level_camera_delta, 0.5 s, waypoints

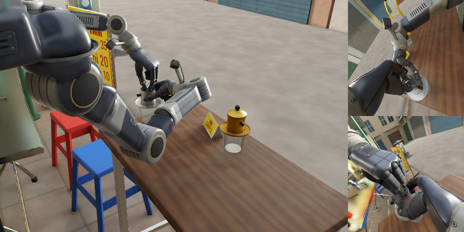R -90 501 1080, -87 47 14, 15 0 99, 49, tips 16 15 124, 24 79 125, 7 79 126, -10 43 56, -22 42 51. L -96 468 1080, -1 100 0, -94 -1 35, 0, tips 15 -40 124, 16 -56 125, 6 -44 69, -10 -40 61, -21 -40 55. Base. Camera 1437, 0 48 88, 100 0 0

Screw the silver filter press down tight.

R500502500500500500486t499524495i498487499m500488497r500500500l501500501 L500500500500616499501t502485495i502515496m500499495r499498496l500498497 B500500500
